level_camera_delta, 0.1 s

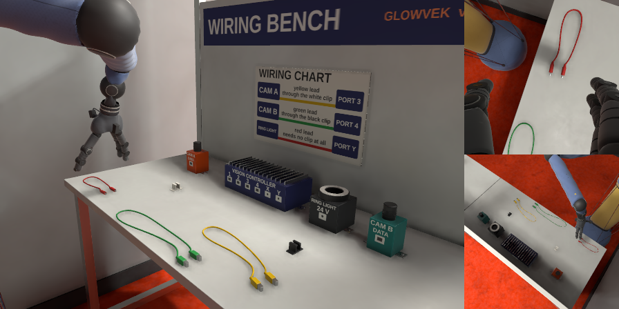R -444 370 1214, -26 95 15, 56 2 83, 152, tips 0 -92 177, 15 90 178, -15 90 178. Base. Camera 518, 0 28 96, 100 -1 0

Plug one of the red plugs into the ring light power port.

R493500509497500497500t500500500i500500500m500500500
